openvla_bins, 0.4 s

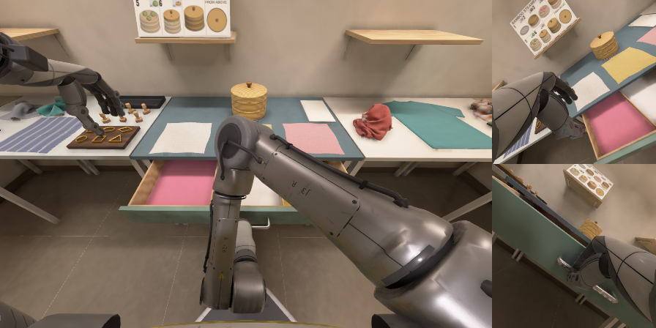R -32 231 599, -5 21 98, -8 -97 21, 0, tips 18 46 133, 18 58 134, 7 49 68, -11 46 60. L -317 -103 378, 0 62 79, 0 79 -62, 55, tips 13 -15 134, 24 -86 136, 7 -86 135, -11 -87 131. Base. Head 0 46. Camera 1305, 0 -69 -72

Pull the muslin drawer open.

128 128 128 128 128 128 1 128 128 128 128 127 127 128 128 128 128 128 128 128 128 127 128 128 128 135 128 128 128 128 128 128 128 128 128 128 128 128 116 128 128 128 128
